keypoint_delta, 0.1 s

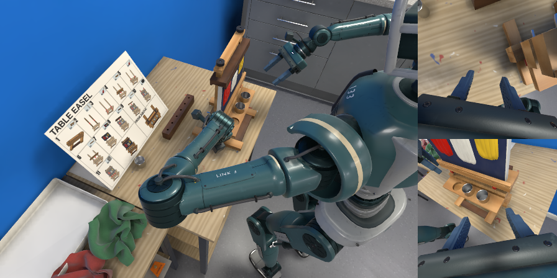R 249 718 802, -70 68 -22, -30 0 95, 70. L 9 796 520, -15 96 25, 85 0 53, 52. Base. Camera 921, 1 82 57, 100 -1 0

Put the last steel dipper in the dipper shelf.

R500500500 L460515487496494515488494508
